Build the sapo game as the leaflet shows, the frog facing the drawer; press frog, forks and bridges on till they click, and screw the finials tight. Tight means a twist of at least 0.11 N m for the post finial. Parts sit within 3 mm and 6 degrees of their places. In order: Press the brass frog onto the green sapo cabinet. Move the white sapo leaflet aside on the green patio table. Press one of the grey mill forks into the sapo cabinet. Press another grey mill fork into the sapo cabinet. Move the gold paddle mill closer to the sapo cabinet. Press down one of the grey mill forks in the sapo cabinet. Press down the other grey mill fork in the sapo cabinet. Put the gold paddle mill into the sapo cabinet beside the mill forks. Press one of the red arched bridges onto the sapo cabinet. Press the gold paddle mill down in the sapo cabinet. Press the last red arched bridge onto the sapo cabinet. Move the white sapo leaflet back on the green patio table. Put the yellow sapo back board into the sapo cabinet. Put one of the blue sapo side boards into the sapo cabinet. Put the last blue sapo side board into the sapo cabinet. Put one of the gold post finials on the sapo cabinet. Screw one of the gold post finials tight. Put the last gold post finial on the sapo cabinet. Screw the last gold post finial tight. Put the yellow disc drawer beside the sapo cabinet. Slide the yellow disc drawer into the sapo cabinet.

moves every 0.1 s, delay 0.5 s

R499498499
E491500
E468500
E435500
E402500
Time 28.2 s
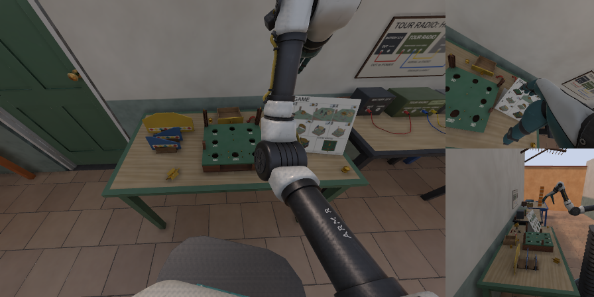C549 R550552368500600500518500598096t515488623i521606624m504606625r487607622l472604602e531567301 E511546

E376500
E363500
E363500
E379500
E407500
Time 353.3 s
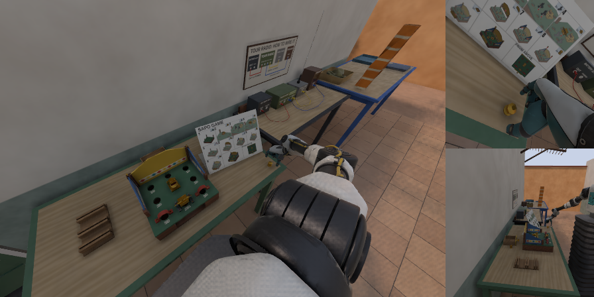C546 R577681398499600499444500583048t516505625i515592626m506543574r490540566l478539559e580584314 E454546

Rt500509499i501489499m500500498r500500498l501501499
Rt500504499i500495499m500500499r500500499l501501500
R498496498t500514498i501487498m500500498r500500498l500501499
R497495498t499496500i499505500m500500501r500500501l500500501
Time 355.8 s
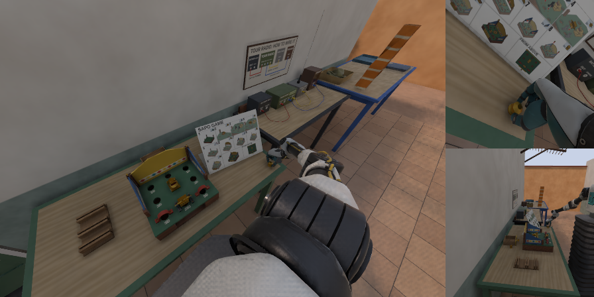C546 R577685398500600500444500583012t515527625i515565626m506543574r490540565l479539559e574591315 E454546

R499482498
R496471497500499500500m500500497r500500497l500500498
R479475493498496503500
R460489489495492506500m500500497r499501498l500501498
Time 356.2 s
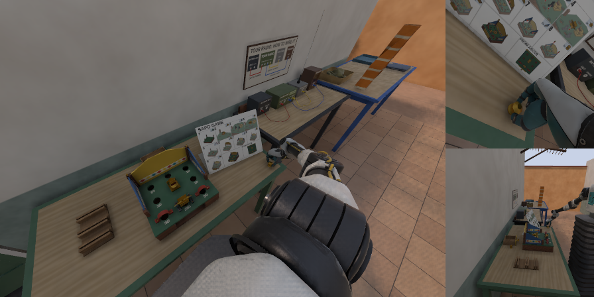C546 R577685398500600500444500583012t515528624i516564625m506544569r490540561l479540556e574591315 E454546

R449498488494490507500
R446500488493489507500m500501498r500501498l500501498
R447498487494489506500
R447496487494489506500
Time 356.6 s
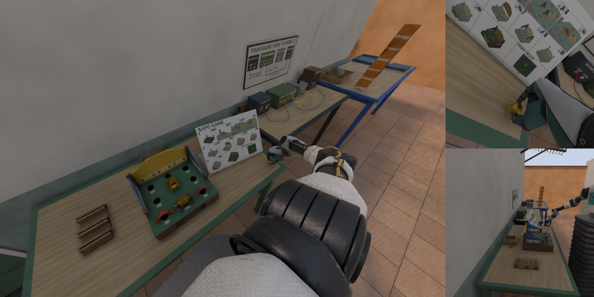C546 R576679397500600499443500582012t515527624i516564625m507544566r491540559l479540554e580585313 E454546

R448494488495489505500m500501499r499502499l500501500
R447492489495488505500
R448489488496487505500
R448486489496487504500
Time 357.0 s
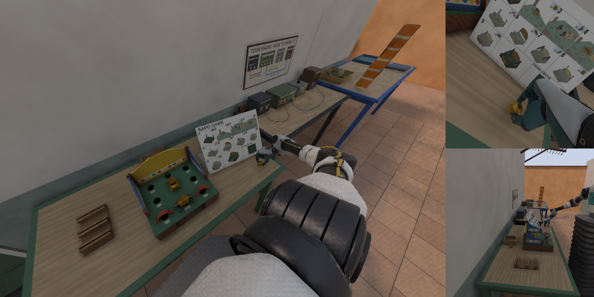C546 R556678392491599490432501573012t515528624i516564625m507544564r490541557l478541552e580585313 E454546

R449483490497487503500
R448480490497487503500
R450477490498487503500
R452475491499487502500
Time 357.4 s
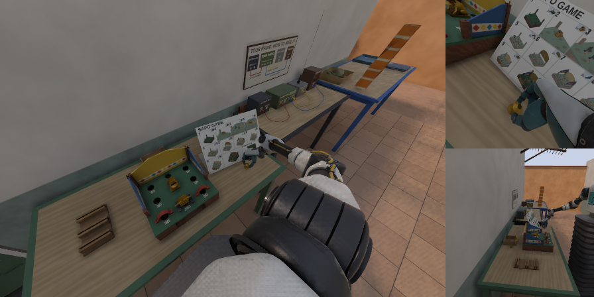C546 R531676387485597480419500559012t515528624i516564625m507545563r490543556l478542551e574593314 E454546

R454472491500487501500
R454469490501487500500
R456467492502488499500
R457464493502488499500
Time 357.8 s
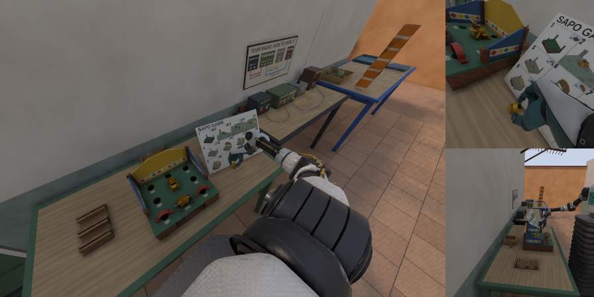C546 R511669383486595473410499543012t515528624i516564625m507545563r490543556l478542551e566598316 E454546

R460462494503489498500
R463460494505489498500
R466457494506490497500
R468455495506492497500
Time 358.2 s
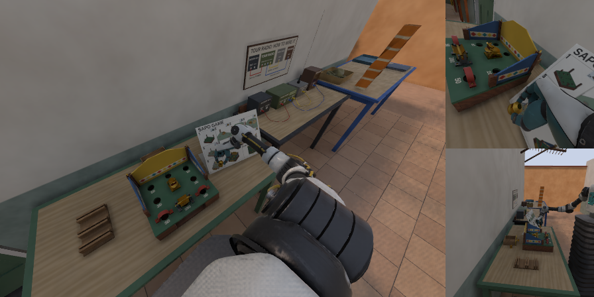C546 R492657380491596472403498525012t515528624i516564625m507545563r490543556l478542551e556602318 E454546

R470455499507493497500
R469459505508494498500
R468474518509495500500
R467491529508496502500
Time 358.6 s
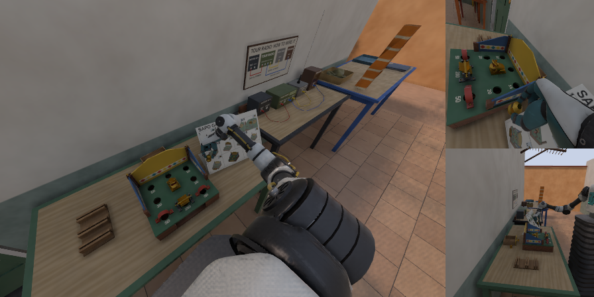C546 R477641378498597478401500510012t515528624i516564625m507545563r490543556l478542551e544605321 E454546

R467506533507496502500
R469513530507496502500
R473514522506496501500
R478512514506495501500
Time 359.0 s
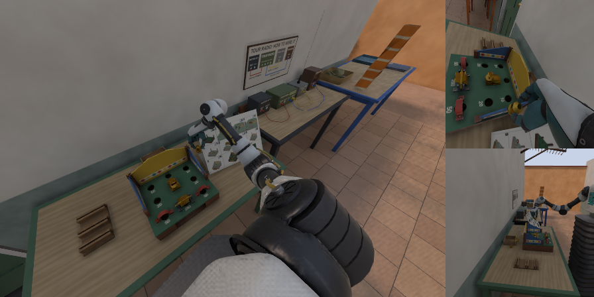C546 R465626382502599488400502502012t515528624i516564625m507545563r490543556l478542551e527603325 E454546

R487506506
R495502501502499500500t503518495
hold
hold
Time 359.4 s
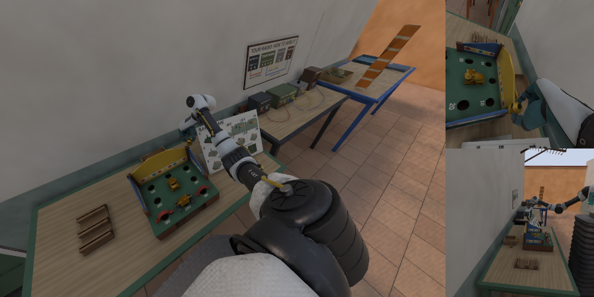C546 R454630393500600496400500497012t515528624i516564625m507545563r490543556l478542551e512598327 E454546

hold
hold
hold
R502499498
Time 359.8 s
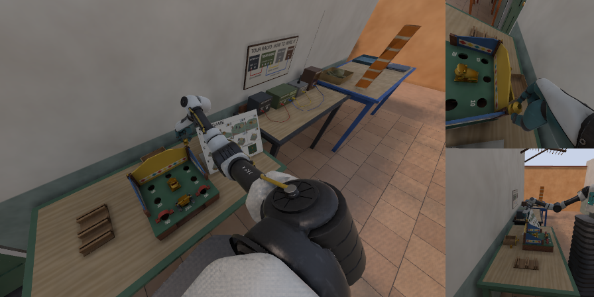C546 R449633396500600500400500493012t516528624i516564625m507545563r490543556l478542551e504593329 E454546

hold
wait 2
R500499498
R500501498
R500503498
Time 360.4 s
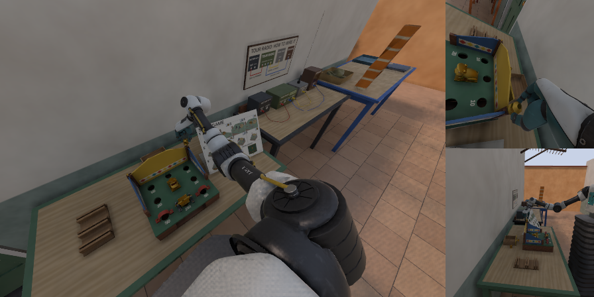C546 R449633396500600500400500493012t516528624i516564625m507545563r490543556l478542551e505594328 E454546

R500504498
R500503498
R500503498
R500503498
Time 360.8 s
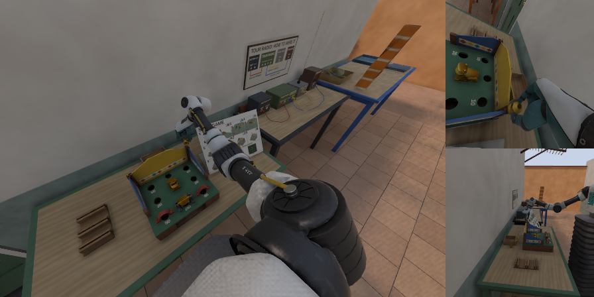C546 R449634396500600500400500493012t516528624i516564625m507545563r490543556l478542551e505594328 E454546

R500498498
hold
R500498499
hold
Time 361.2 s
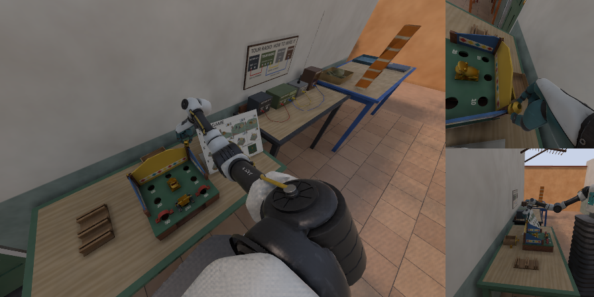C546 R449636396500600500400500493012t516528624i516564625m507545563r490543556l478542551e504594328 E454546

hold
hold
hold
R500497499
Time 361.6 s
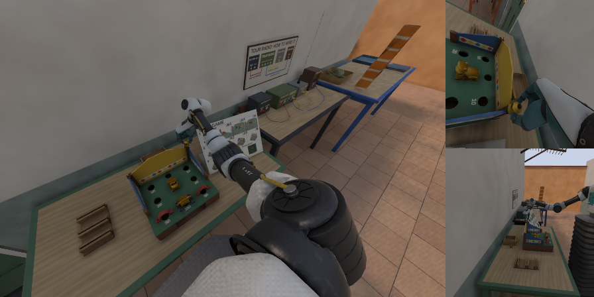C546 R449636396500600500400500493012t516527625i516564625m507545563r490543556l478542551e504594328 E454546

R500497500501500499500
R499497500
hold
R500499499
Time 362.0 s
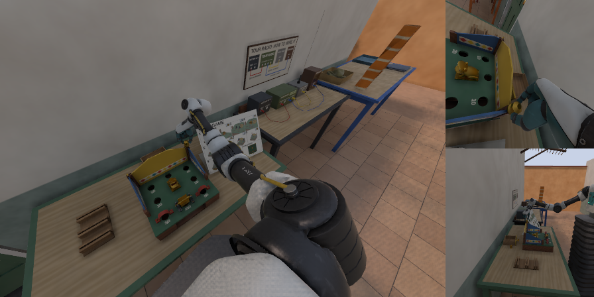C546 R449636396500600500400500493013t516527625i516564625m507545563r490543556l478542551e504594328 E454546

R500502498
R500503498
R500503498
R500502498
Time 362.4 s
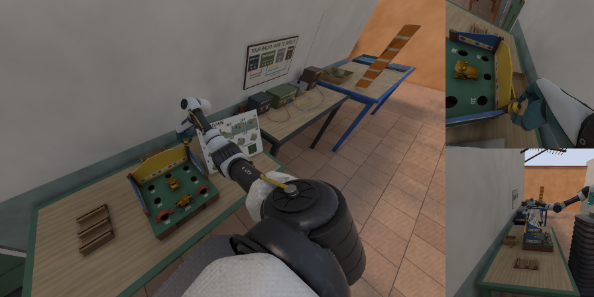C546 R449636397501600500400501493013t516527625i516564625m507545563r490543556l478542551e504593328 E454546

R500502498
R501503498
R500498498
hold
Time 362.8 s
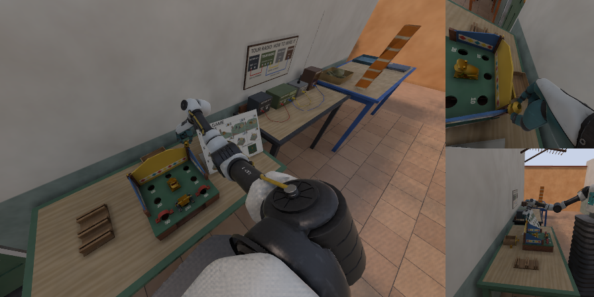C546 R449638397501600500400501493012t516527625i516564625m507545563r490543556l478542551e503594328 E454546

hold
Rt501518495i502483495
hold
hold
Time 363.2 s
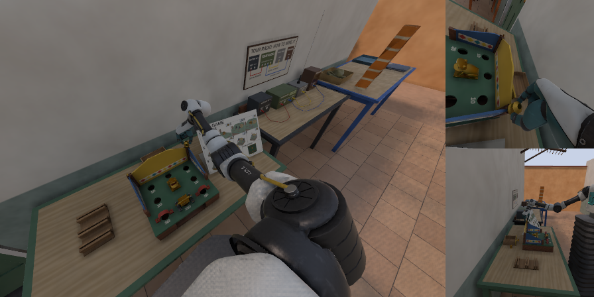C546 R449638397500600501400501493012t516528624i516564625m507545563r490543556l478542551e503593329 E454546

Rt501507498i501493498m500500501r500500501l500500501
Rt500497500i500503500m500500502r500499502
Rt499495500i501505500m500500503r500499502l500499502
Rt494497500i506503500r500499502l501499502
Rt488501500i511499500m500500502r500500502
Rt485506500i514494500m500500502l501500502
R501497498t489508500i511492500r500500501
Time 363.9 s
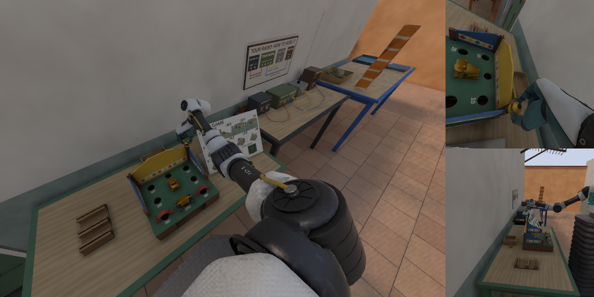C546 R449638397501600501400501493013t516527624i516565626m507545563r490543556l478542552e503594328 E454546

Rt497509500i504492499m500500502r500500501
Rt505511499i497490498r500500501
Rt509512499i493488497l500500501
Rt509507500i493490498r500500501
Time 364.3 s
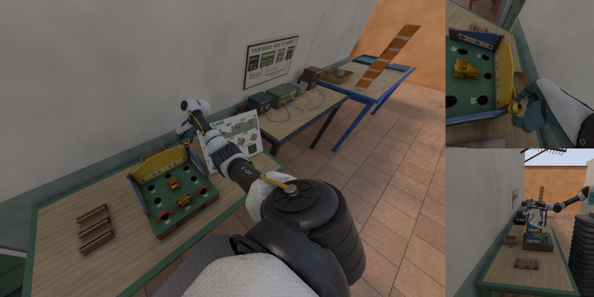C546 R449638397501600500400501493017t507524625i525567626m507545566r490542559l478541554e503594328 E454546

Ri493491497
Rt510506499
Rt510507498i493492496m500500501
Rt512507497i493491496
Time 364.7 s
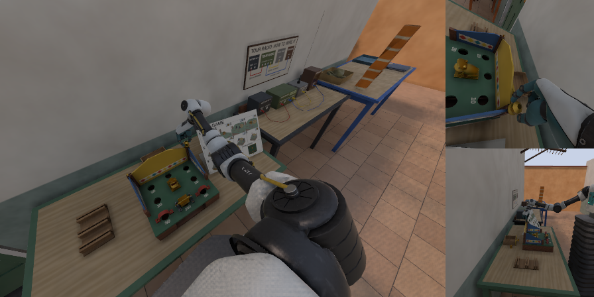C546 R449638397501600500400501493003t502534625i532559625m507545568r490542560l478541555e504594328 E454546

Rt512508497i492491496
Rt512509497i493490496
Rt511511497i494489496
Ri496488497
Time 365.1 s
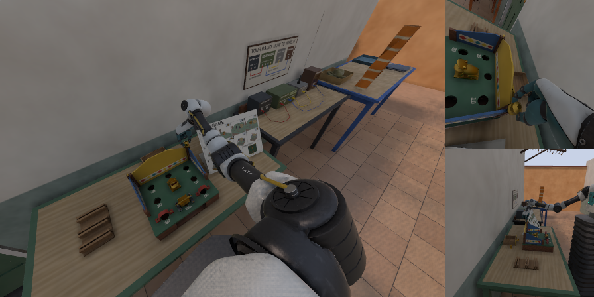C546 R449638397501600500400501493006t504532625i528561626m507545568r490542561l478541556e504594328 E454546

Rt504499500i497500500
Rt502497500i498502500
Rt501495499i499503499
Rt497497499i503502499
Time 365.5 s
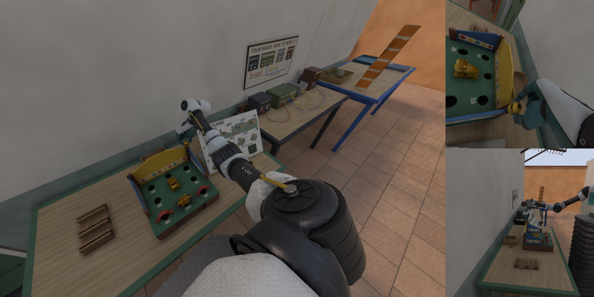C546 R449638397501600500400501493012t513528625i520565626m506545569r490542561l478541556e504594328 E454546

Rt490499500i510500500
Rt484504500i515496500r500500501
Rt484508500i514493500
Rt492509500i508492500
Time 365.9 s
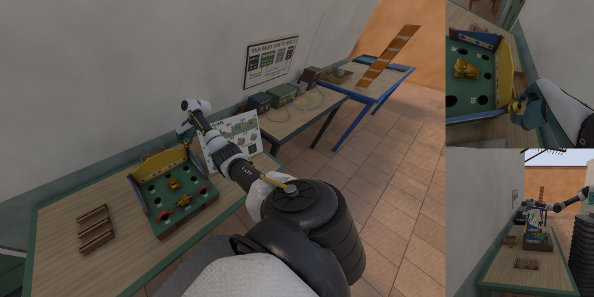C546 R449638397501600500400501493016t518526625i515567626m507545569r490542561l478541556e504594328 E454546

Rt501510500i499491499
Rt508511499i494488497
Rt509511499i493488497
Rt509506499i494491497
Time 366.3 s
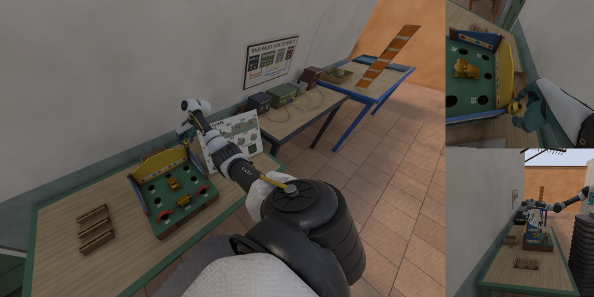C546 R449638397501600500400501493016t505525625i528566626m507545569r490542562l478541556e504594328 E454546

Rt509506499i493491497
Rt511505499i493492497
Rt511506498i492491496
Rt512507498i492491496
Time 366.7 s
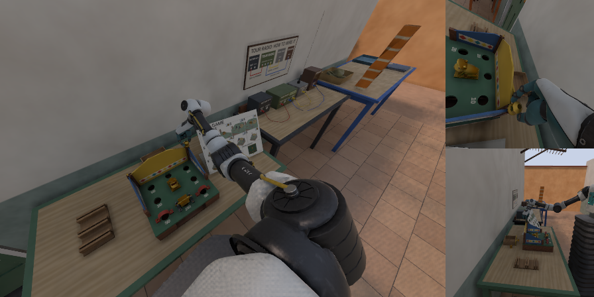C546 R449638397501600500400501493003t502534625i531559626m507545569r490542562l478541556e504594328 E454546

Rt512509497i492490496
Rt511510497i494489496
Rt510512497i496488496
hold
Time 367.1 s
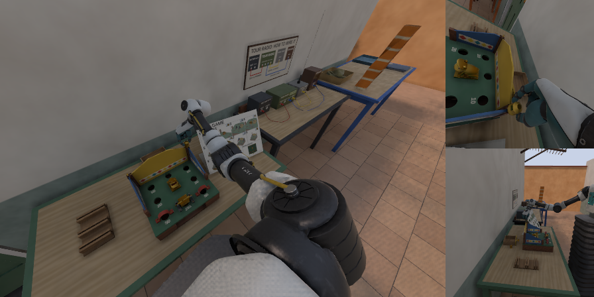C546 R449638397501600500400501493007t505532625i527562626m507545569r490542562l478541556e504594328 E454546

R500498498t503498500i498501500
Rt501495500i499504500
Rt499495500i501504500
Rt493498500i507502500
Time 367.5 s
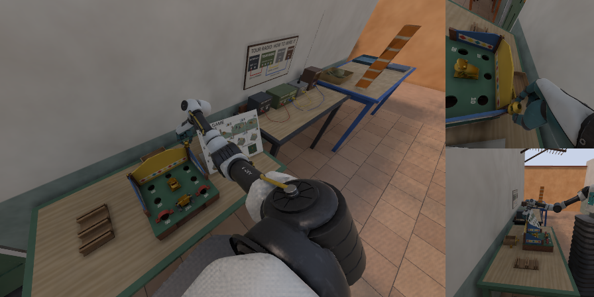C546 R449638397501600500400501493013t514528625i517565626m507545569r490542562l478541556e504594328 E454546

Rt486503500i513497500
Rt483507500i515493500
Rt488508499i510492499
Rt497509499i502491499
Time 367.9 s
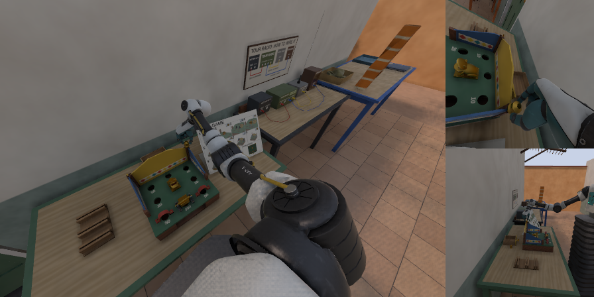C546 R449638397501600500400501493017t518525625i515568626m507545569r490542562l478541556e504594328 E454546

Rt506511499i496489498
Rt509512499i493488497
Rt510507500i494491497
Ri494491497
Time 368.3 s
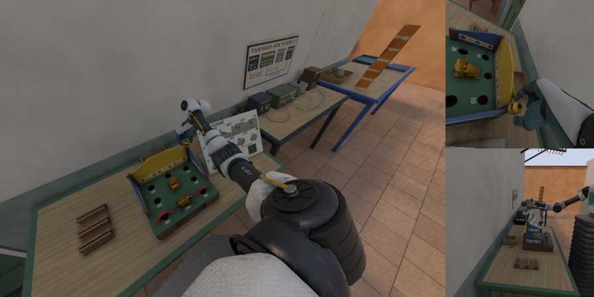C546 R449638397501600500400501493013t502527625i530564626m507545569r490542562l478541556e503594328 E454546

Rt510506499i493492497
Rt511506498i493491496
Rt512507498i492491496
Rt512508497i493490496
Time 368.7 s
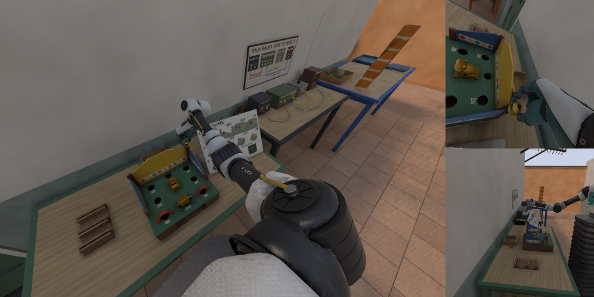C546 R449638397501600500400501493003t502534625i530559626m507545569r490542562l478541556e504594328 E454546

Rt512509497i493490496
Ri495489496
Rt509512497
Rt504499500i498500500
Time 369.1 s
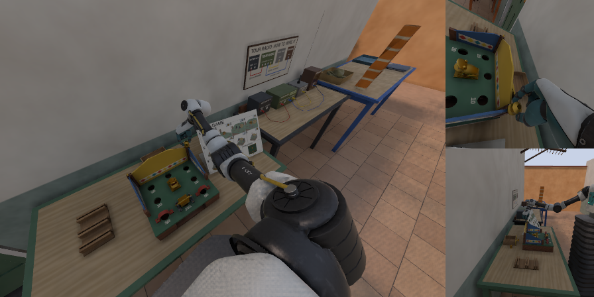C546 R449638397501600500400501493008t506531625i526562626m507545569r490542562l478541556e504594328 E454546

Rt502496500i498503500
Rt501495500i499504500
Rt496497500i504502500
Rt489501500i511499500
